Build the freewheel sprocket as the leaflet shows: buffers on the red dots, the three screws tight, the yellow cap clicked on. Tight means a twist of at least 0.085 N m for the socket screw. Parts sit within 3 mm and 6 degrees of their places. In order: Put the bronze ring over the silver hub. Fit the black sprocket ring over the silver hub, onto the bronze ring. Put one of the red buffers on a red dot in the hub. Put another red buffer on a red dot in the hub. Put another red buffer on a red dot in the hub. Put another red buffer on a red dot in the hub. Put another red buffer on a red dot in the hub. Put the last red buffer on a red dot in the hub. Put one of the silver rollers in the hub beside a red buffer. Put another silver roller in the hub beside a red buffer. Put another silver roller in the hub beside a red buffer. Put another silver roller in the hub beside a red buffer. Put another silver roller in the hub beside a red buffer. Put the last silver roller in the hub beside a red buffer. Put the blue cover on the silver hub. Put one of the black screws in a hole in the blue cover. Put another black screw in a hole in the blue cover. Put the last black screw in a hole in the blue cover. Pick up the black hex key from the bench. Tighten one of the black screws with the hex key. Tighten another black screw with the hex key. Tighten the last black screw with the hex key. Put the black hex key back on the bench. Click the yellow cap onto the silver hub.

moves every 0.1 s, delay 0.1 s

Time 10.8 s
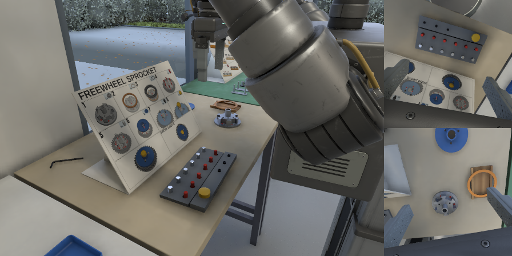C527 R510553523500600500539500592110e572477520 L513542408500600500461500408110e487463350

hold
R500498500 L500498500
R500493500e500493500 L500493500e500493500
R500486500e500486500 L500486500e500486500
R500478499e500479500 L500479499e500479500
R500473499e500476499 L501474499e501476499
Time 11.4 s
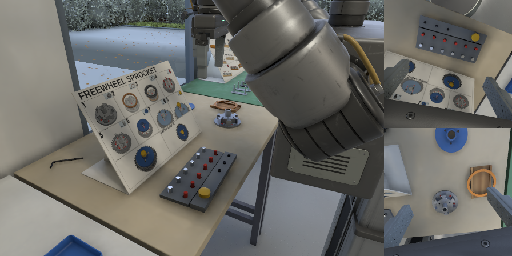C527 R510551523500600500539500592110e572475519 L512540408500600500461500408110e487461349

R500471500e500474498 L500471499e502474498
R500473500e500475499 L500473500e502475499
R501476500e500476500 L500476500e500476500
R500477500e500476500 L500477500e500476501
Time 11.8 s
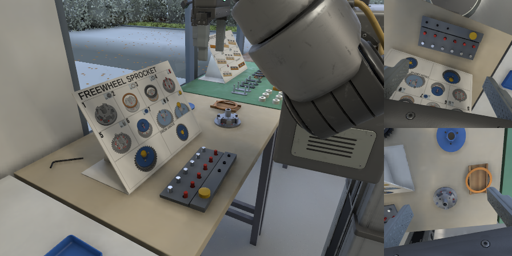C527 R510540523500600500539500592110e572465519 L513529408500600500461500408110e487451349

R500476500e500475500 L500475500e500476500
R500475499e500476500 L500476500e500476500
R500476499e500476500 L500476500e500476500
R500476500e500476500 L500477499e500476500
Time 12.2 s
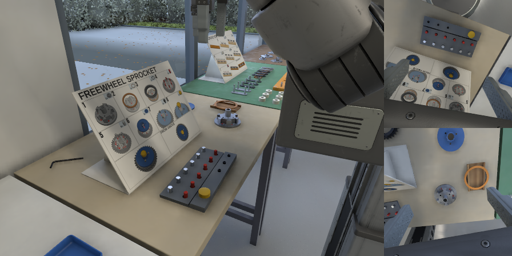C527 R510531523500600500539500592110e572456519 L513519408500600500461500408110e487442349

R500477500e500477500 L500477500e499477500
R500477500e500477500 L500477500e499477500
R500478500e500477501 L500477500e499477500
R500480500e500478502 L500480500e498478501
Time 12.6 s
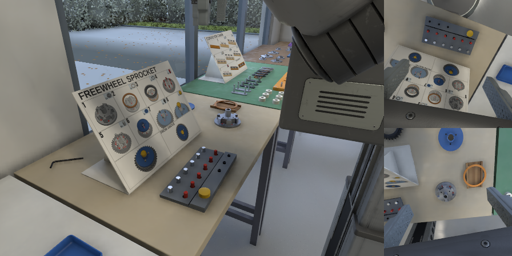C527 R510522523500600500539500592110e572447519 L513511408500600500461500408110e487433349

R501486499e500483503 L500486500e497483502
R500493499
L500498499
hold
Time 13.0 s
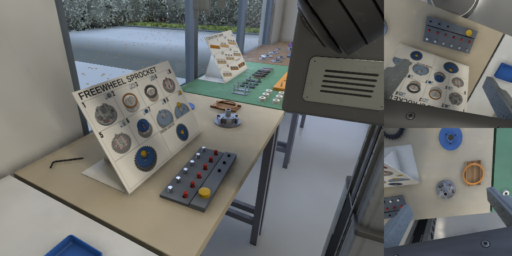C527 R510516522500600500539500592110e572440520 L513505408500600500461500408110e486426350

hold
R501499500
R501499500
R503504501500498500460
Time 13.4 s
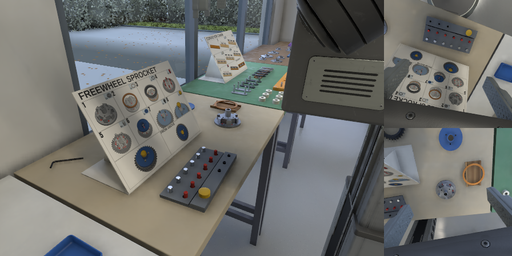C527 R510516523500600500539500592110e572440520 L512505408500600500461500408110e486426349

R505513503500494500460
R510526505500489500460
R514538508500485500500
R517545509500482500469e513522519
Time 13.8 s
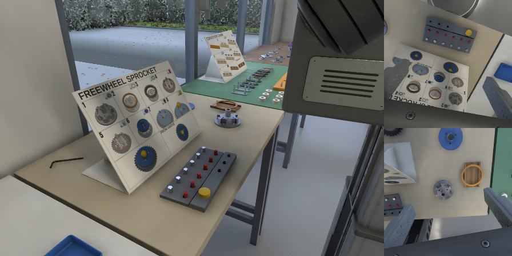C527 R512521523500600500532500595094e573443522 L512505408500600500461500408110e486426349

R518547510500480500500
R519547509500480500500e513531521
R518547509500480500500e513537522
R518548509500480501500e515541522
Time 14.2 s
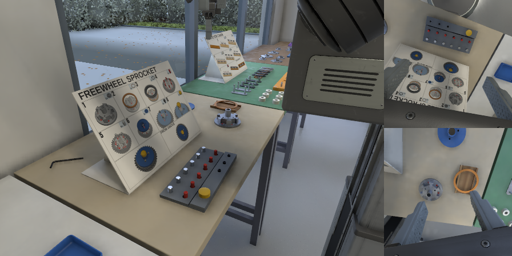C527 R518538527500600500508500600063e577452529 L513505408500600500461500408110e486426350

R518548510500480500500e513537518
R518547510500480500500e513537516
R519547509500480500500e514537514
R518547509500480501500e516539513
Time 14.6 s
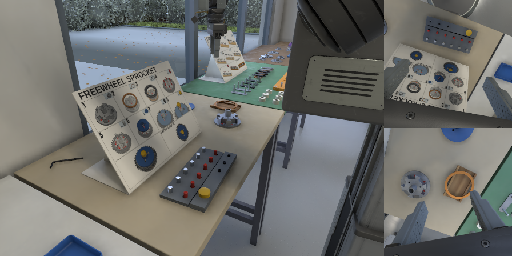C527 R525557531500600500481500598063e582467537 L513505408500600500461500408110e486426349

R518547509500481500500e515539511
R518548510500481500500e514537509
R519548510500480500500e515535507
R518548510500480501500e514535505
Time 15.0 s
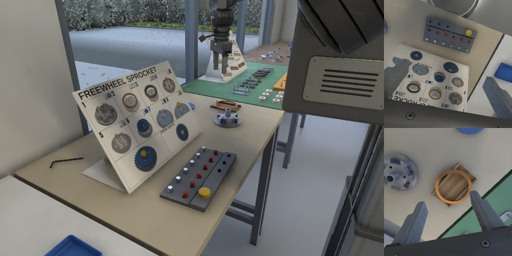C527 R532575534500600500457500590063e587482541 L513505408500600500461500408110e486426349

R518547509501480501500e514532504
R516542508501483501500e511530502
R512533506501487500500e506523501
R507526503500492500500
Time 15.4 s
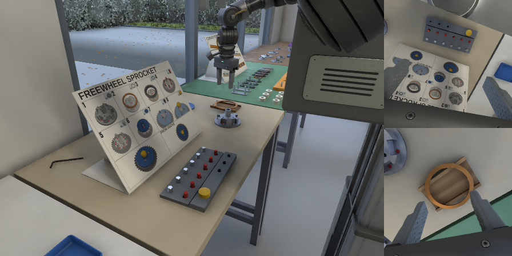C527 R539593538500600500435500576063e592494542 L513505408500600500461500408110e486426350

R502521501
R501516500
R500508500
hold
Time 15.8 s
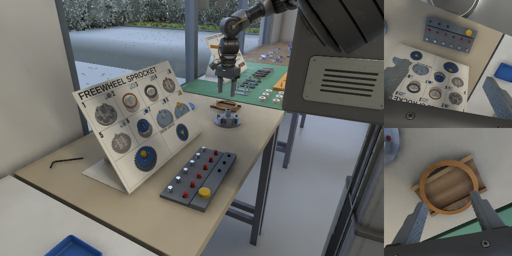C527 R540602539500600500430500571063e592499542 L513505408500600500461500408110e486426349

hold
R501509500
R501518501 L500500500
R502525502
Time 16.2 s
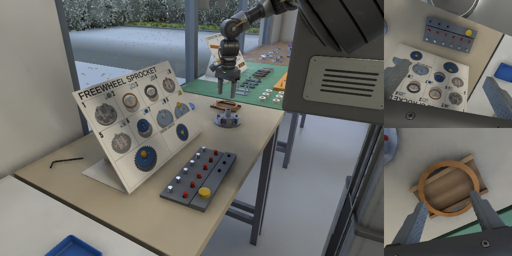C527 R541604539500600500430500571063e591500542 L513505408500600500461500408110e486426349

R501525502
R501522502
R500517500500500500517
R500509500
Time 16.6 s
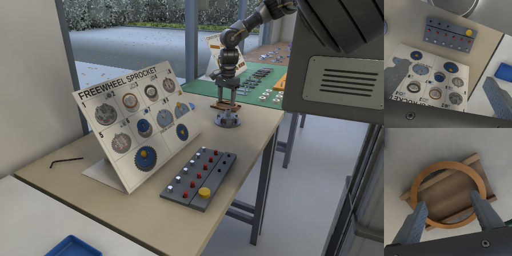C527 R541614540500600500430500571063e589504542 L512505408500600500461500408110e486426350

R500504499
R500501500
hold
hold
hold
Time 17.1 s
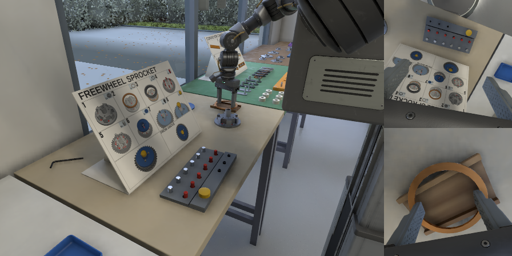C527 R541615540500600500430500571073e588506542 L513505408500600500461500408110e486426350

hold
R500499500
R500489498
R499477493
R497471477500503500500e504486501
R497473460500506500500e500487501
R496478446500509500500e491490500
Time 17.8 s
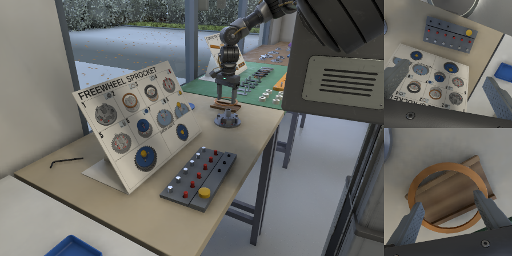C527 R541609537500600500431500572073e590503542 L513505408500600500461500408110e486426350

R495481441500509500500
R494482439500509500500
R494484440500509500500
R495486443500509500500
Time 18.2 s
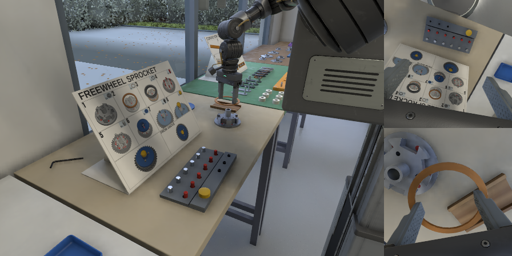C527 R539601516499600500439499580073e584500542 L513505408500600500461500408110e486426350

R496490451499508499500
R498501467499506499500e471502493
R499510482
R500511494
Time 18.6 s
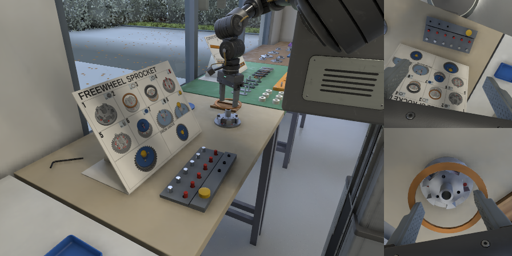C527 R537597497500600500448500585073e571500539 L512505408500600500461500408110e486426350

R500506499
hold
hold
hold
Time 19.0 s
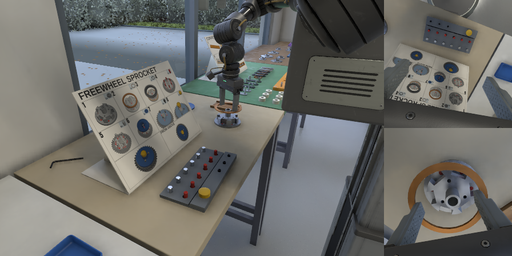C527 R538601496500600500449500586073e569502539 L513505408500600500461500408110e487426350

hold
hold
R500499500
hold
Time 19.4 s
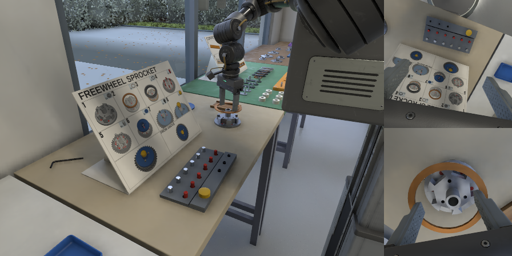C527 R537601496500600500449500586073e569502539 L512505408500600500461500408110e487426350

hold
R500499499
hold
hold
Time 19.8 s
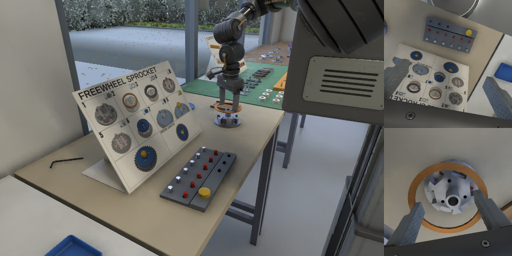C527 R537600496500600500449500586073e569502539 L513505408500600500461500408110e487426350

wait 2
R501509503
R501518505
R502525506
R502523505
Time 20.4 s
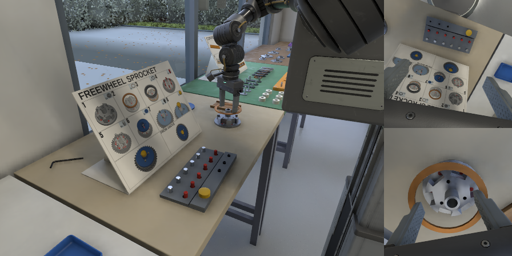C527 R538602496500600500449500586073e570504539 L513505408500600500461500408110e487426350

R502518504
R501512502
R500506500
hold
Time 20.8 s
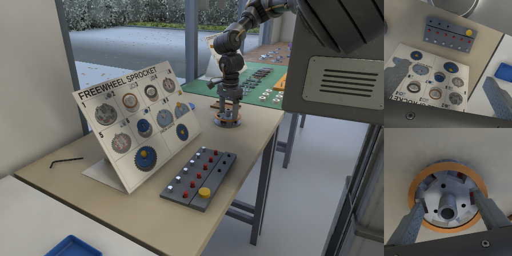C527 R538611498500600500449500586073e571508538 L513505408500600500461500408110e487426350

hold
hold
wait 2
R500503500
R500507499
